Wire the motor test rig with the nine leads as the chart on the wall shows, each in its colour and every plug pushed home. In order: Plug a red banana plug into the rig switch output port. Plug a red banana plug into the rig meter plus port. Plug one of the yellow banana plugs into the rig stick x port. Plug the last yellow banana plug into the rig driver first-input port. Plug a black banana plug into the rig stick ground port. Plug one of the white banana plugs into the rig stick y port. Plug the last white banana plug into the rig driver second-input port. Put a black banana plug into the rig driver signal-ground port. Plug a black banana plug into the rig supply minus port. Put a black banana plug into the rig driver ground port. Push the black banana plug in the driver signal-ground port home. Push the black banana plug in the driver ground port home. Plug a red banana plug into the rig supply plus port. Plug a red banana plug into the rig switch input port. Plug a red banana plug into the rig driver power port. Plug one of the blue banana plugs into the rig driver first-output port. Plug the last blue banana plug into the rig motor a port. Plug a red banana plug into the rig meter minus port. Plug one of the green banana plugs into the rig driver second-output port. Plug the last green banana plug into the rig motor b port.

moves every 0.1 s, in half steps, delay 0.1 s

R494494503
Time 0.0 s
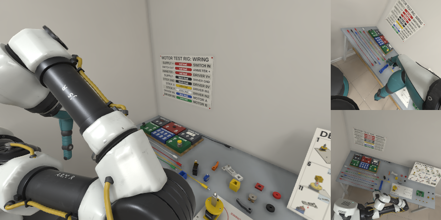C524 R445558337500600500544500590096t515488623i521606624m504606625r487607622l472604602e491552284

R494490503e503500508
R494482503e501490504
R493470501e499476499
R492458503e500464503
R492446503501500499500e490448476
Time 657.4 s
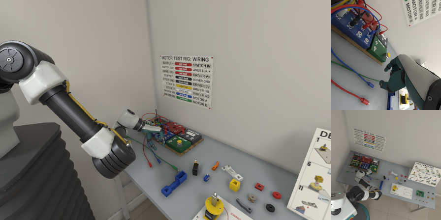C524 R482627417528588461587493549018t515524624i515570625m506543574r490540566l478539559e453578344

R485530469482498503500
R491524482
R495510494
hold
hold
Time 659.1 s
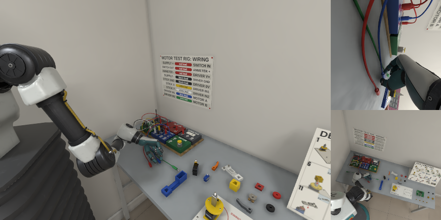C524 R480642413537565434587500549007t515531624i515562625m506543574r490540566l478539559e435588356

R497506500501500502500t500504500i500496500
R497502500i501495500
R499498498t501504500i501494500
Rt500504500i501493499
Rt501501500i501495499
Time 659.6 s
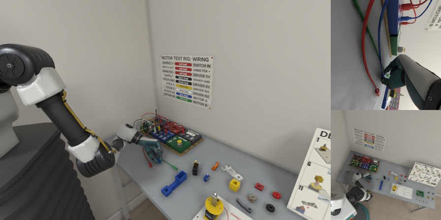C524 R480642413538566435587499550001t515535624i515559626m506543574r490540566l478539559e435588356

Rt501506498i501492497m500500498r500501499l501500499
Rt501507497i502491496m500500497r500500497l501500497
Rt501509497i502490497m500500497
R496484498502502499500t501510497i502490497m500500497r500500497
R496458498502502496500i502489497m500500497r500500497l500500498
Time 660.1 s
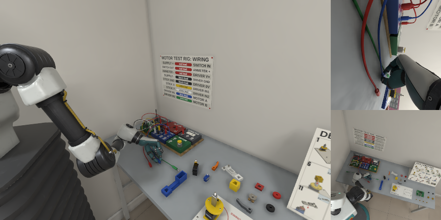C524 R480642413538566435587500550000t515536624i516557626m506544572r490540563l479539557e435588356

R498434501511506492500t501508498i501491497m500500497l500500498
R500422500523508488500t500505499i500494498m500500497r500500497l500500498
R502422503532510486500m500500497r500501498l500501499
R505426506537510486500t501507498m500500499
R508430511538510487500t501508498i501494498r499502500
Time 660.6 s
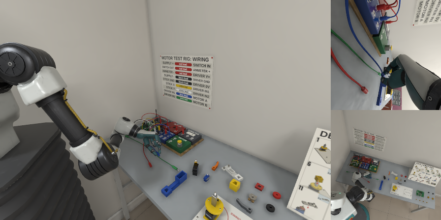C524 R480629413539571442589487544000t515535625i516557626m507544567r490540559l479540554e440586351

R511432515538510487500t501509498i501493498
R514436519538510487500t501506499i501495499
R516440525539508489500t501506498
R520442527539508489500i501494498r500500501
R520442527537508490500m500500501
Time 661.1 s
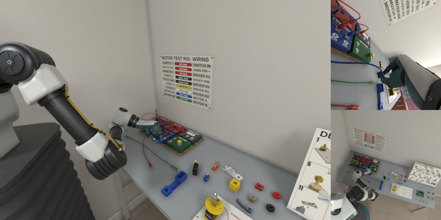C524 R484612419544583467589464528000t515536624i516558626m507544567r490542559l478540554e450581348

R521444529537508490500
R522446533540508490500
R524450537540510490500
R528454541540512493500
R530462545538512497500
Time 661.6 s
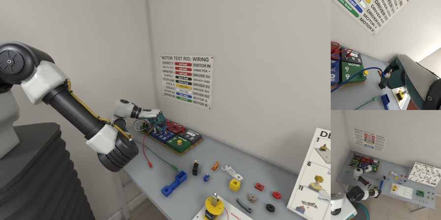C524 R491600427549587492587451507000t515535624i516557626m507544568r490542560l478540554e459575352

R533470548539512499500
R534480550538514502500
R533486552540514503500
R533490552539512506500
R532498551539512506500
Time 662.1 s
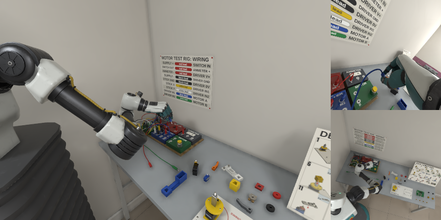C524 R499595439549586512587453483000t515535624i516557626m507544568r490542560l478540554e464571358

R530510545539512509500
R524530537538512512500
R515544527537512513500t501507498i501493498
R503558510536512516500t501508498i501492498m500500499r500500499
R493564498536514516500t501509497i501491497m500500498r500500498l500500499
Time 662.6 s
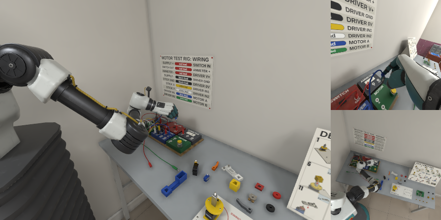C524 R506600450545582535587469461000t515535624i516557626m507544568r490542560l478540554e464571363

R490568490535516517500t502510497i502490497m500500497l500501498
R490568490531514515500t501507498i501493498m500501498
R490572493526512515500t501505499i501495499m500501500l501500500
R490566493519508513500m500500502r500500501l501499501
R491552494510504510500t501506499i501494498l501499502
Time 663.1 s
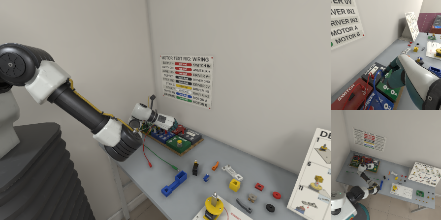C524 R504619449539576553583496445001t515535624i516557626m507545566r490542558l478541553e457577359

R495532496
R497512500500500503500
hold
R497496500
hold
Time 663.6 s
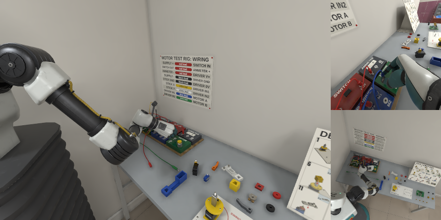C524 R503625449537576554583500444000t515535625i516557626m507544567r490542560l479540554e456578358

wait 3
R498504501
R500510503502502499500
R500512503
R498508501
R497506500
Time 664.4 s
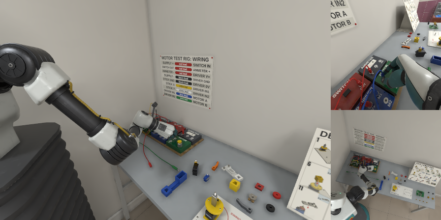C524 R504627449537575554582500443000t515535625i516557626m507544567r490542560l479540554e454579359

R497504500
R498504501
R500504500
hold
R497500500
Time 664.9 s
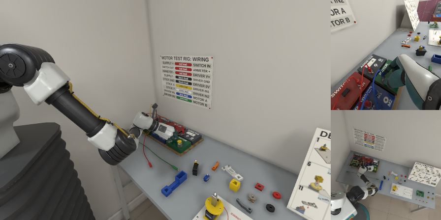C524 R504629449538575554582500443000t515535625i516557626m507544567r490542560l479540554e453579360

R497500500
hold
hold
R497500500t501507498r500500501
R497504500t501508497i501493498
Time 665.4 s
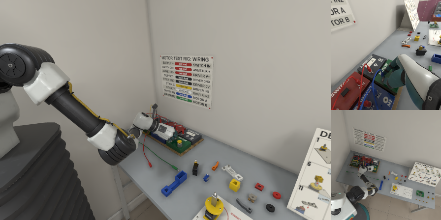C524 R504629449538575554582500443000t515535625i516557626m507544567r490542560l479540554e453579360

R497506500t501510497i501492498m500500499r500500499l500501499
R497506500t501510497i501490497m500500498r500501497l500501498
R498506501t500510497i502488496m500500497
R498508501t500511496i502487495m500500497r500501498l500501498
R498508501t499512496i502487495m500501498r500501498
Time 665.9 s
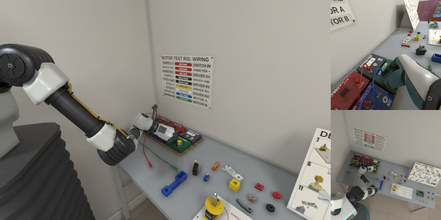C524 R503630449538575554582500443000t517537624i516557626m507544565r490542558l478541553e452580360

R498506501m500501498
R498504501
hold
hold
R498498501t499506498i501494498
R498496501t500501500i500499500
